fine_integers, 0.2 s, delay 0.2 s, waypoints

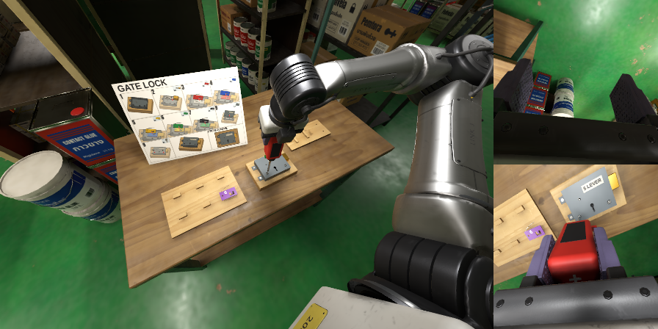R 394 -289 251, 24 -14 -96, -48 -88 0, 42. L 46 519 444, 0 0 -100, 0 100 0, 94. Base. Head -39 58. Camera 213 -44 581, 41 -34 -85, -64 -77 0
39422,-28894,25080,29455,-7595,4101,4186,4572,51916,44436,-2,-31415,-7,9400,0,0,0,-6893,10136

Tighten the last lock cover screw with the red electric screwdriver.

39422,-28894,24980,29481,-7750,3945,2870,4553,51917,44431,-2,-31415,-6,9400,-3,3,2,-6887,10135
